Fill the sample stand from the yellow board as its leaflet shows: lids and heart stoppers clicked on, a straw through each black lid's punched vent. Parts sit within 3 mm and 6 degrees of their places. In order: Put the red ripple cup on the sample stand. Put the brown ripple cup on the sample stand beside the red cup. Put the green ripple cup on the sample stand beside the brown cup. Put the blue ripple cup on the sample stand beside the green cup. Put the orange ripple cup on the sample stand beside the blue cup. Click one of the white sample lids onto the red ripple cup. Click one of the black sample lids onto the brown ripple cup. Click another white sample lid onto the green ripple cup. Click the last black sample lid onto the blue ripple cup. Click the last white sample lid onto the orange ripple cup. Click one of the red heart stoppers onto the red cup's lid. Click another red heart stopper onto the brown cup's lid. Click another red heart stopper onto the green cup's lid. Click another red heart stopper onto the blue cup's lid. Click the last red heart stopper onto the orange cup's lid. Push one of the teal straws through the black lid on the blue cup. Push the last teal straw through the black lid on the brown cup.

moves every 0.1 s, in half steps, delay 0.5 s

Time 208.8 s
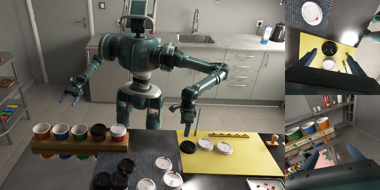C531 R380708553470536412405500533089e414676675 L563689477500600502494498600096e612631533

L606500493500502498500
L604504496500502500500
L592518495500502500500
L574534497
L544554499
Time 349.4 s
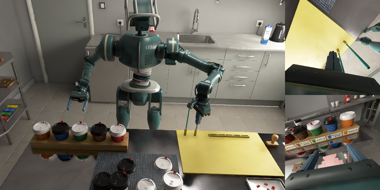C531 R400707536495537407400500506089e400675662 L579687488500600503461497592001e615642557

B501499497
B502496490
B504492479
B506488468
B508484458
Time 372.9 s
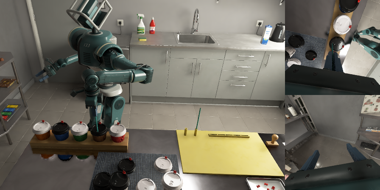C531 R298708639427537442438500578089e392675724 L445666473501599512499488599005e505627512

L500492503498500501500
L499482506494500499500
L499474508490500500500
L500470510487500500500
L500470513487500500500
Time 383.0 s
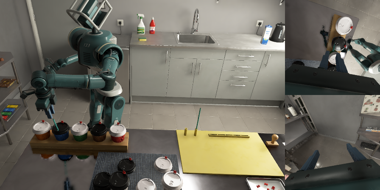C531 R298708639427537442438500578089e392675723 L393664467500598519499481598022e459628492

L578502486489474499500
L562502488492478499500
L542502492494484499500
L525500496497490500500
L512500498
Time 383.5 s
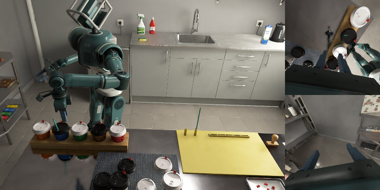C531 R298707639427537442438500578089e392675724 L413665463500600509475491596035e476628495

L504500499
L500500500499500498500
hold
hold
B500500501
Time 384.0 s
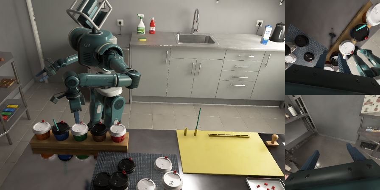C531 R298707639427537442438500578089e392675724 L426665461499600503460497592035e489629500

B500502506
B501504516
B503507528
B504510540
B504513549
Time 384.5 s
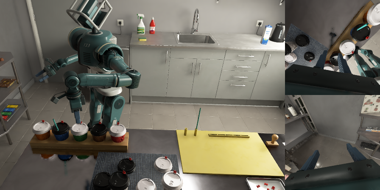C531 R298707639427537442438500578089e392675724 L426665461500600502460498592035e489629500

B504516558
B505518565
B505519570
B505519574
B505520576
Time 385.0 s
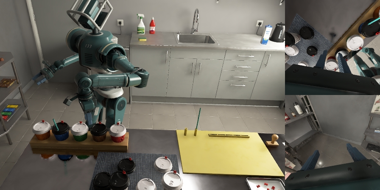C531 R298708622433537435430500572089e385675717 L444665458500600502451498587035e500629503

B505520576
B505519575
B505518571
B505517566
B505516559
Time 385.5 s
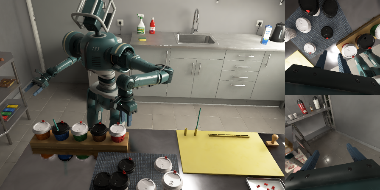C531 R308708579452537420414500551089e367675694 L491665458499600502430498571035e532629515

B504513551
B503511541
B502508530
B502505519
hold
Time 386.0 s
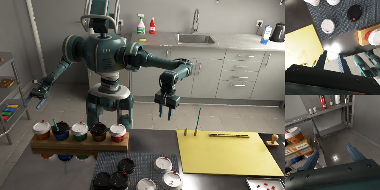C531 R329707538476537410403500526089e355675665 L538665472499600502413498550035e562629538

L498500500500500500500
hold
hold
L502500500
hold
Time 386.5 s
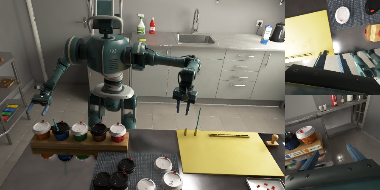C531 R342707522487537408401500514089e352675648 L557665481498600501408498539035e575629553

hold
L517496511500494500500
L536490525500486500500
L557484539500476500500
L570482550500472500500
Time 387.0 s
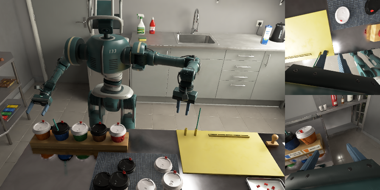C531 R342707523487537408401500514089e352675648 L557665481498600502408498539035e575629553

L576480554500470500500
L576480552500468500500
L569486546500472500500
L555496538500478500500
L536518527502484500500
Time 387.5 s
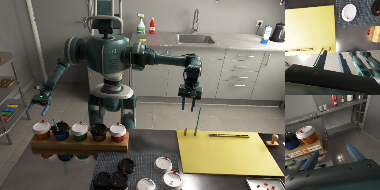C531 R342707522487537408401500514089e352675648 L566662488498600501404498526035e577629559

L521534514502490500500
L510534505
L502526502
L500514500
L500504500
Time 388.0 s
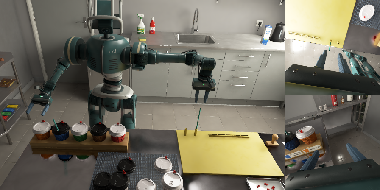C531 R342707523487537408401500514089e352675648 L584660501497600500400497502035e580628573

hold
hold
hold
hold
hold
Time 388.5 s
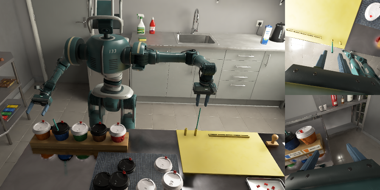C531 R342707523487537408401500514089e352675648 L586666502497600501400497499035e580628576

hold
hold
L498500500
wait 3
L500520500
L500542502
L500560502
L500570500e501504508
L500570500e502506506
L500562500
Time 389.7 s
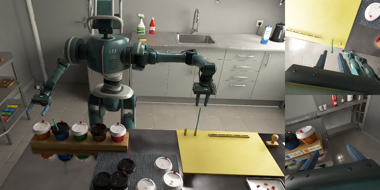C531 R342707522487537408401500514089e352675648 L586666502497600501400497499035e580628576

L500544502
L500526502
L500510500
hold
hold
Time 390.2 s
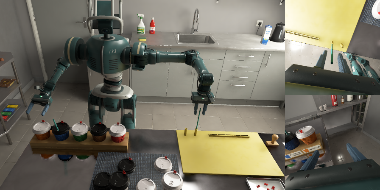C531 R342707522487537408401500514089e352675648 L586682502497600501400497499035e580629577

L500500500500500500465
hold
hold
hold
hold
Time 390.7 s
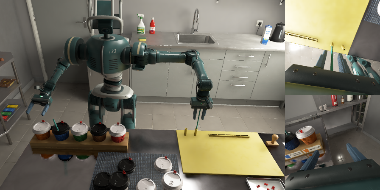C531 R342707522487537408401500514089e352675648 L586689502497600501400497499035e580628577

hold
hold
hold
L500476500
L498448500
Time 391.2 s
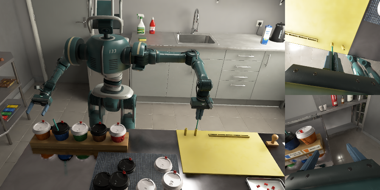C531 R342707522487537408401500514089e352675648 L586689502497600501400497499006e580628577

L490422497500504500500
L478406494500508500500
L455404490500514502500
L435414489500520502500
L417434485500526500500
L405454484502530500500
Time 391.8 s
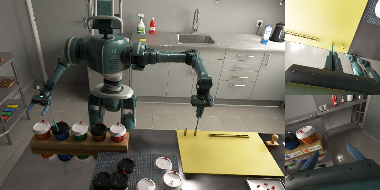C531 R342707522487537408401500514089e352675648 L586684502497600501400497499005e580628578

L397474482502532500500
L395488480500534500500
L395494480500534500500
L393494479500534502500
Re500500498 L393494479500534502500e479494432
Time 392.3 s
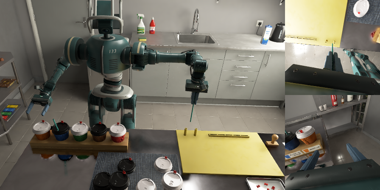C531 R342707523487537408401500514089e352675648 L572661500498600500401498514005e580628572

L395496482500534500500e473492430
L395494482500534500500e468492427
L395496482502534502500e460490425
L395494480500534502500e454492424
L395492478500534502500
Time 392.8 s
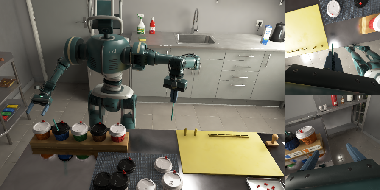C531 R342707522487537408401500514089e352675648 L543656494499600502411498545005e577628556

L393494479500534500500e438484425
L393496481500536500500e435476433
L395494482500536502500e433470440
L395494480500534502500e428466446
L395494480498534500500
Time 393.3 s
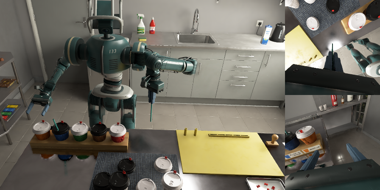C531 R342708522487537408401500514089e352675648 L513655488499600502430498571005e566626535

L395496482498534500500
L395494482500534502500
L395492482500534502500
L401496482498532502500
L413502485498528502500
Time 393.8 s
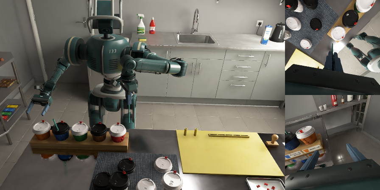C531 R342707523487537408401500514089e352675648 L484653482500600503457497590005e548619517

L439520489500520500500
L465536491500512500500
L486538495
L496530500
L500516500
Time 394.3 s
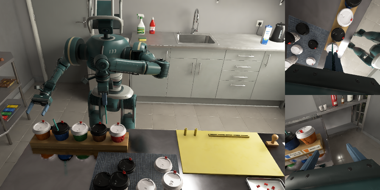C531 R342707522487537408401500514089e352675648 L454652477501600503488497599005e522616505

hold
hold
hold
hold
hold
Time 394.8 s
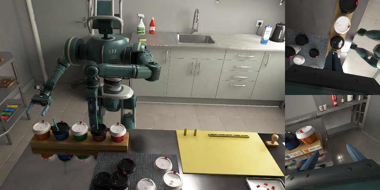C531 R342707522487537408401500514089e352675648 L445659475501600503499497600005e514619503

hold
L498506498504500500500
L496514494508500501500
L497518492510500501500
L499520490508500501500
L501522492508500501500
L500524494508500499500
L498524494508500499500
